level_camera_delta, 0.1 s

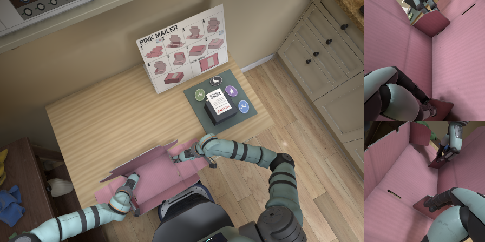R 15 1021 107, 0 100 0, -98 0 -20, 81, tips 13 -11 103, 18 87 105, 3 90 106. L -217 1022 13, -20 98 9, -40 1 -92, 0, tips 13 -33 104, 14 -41 105, 5 -38 53. Base. Camera 1940, 0 96 27, 100 0 0

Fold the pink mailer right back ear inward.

R499500501500500500500t499499500i500501500m500500499 L499509500499500500500t506463476i509535473m500500500 B500500500
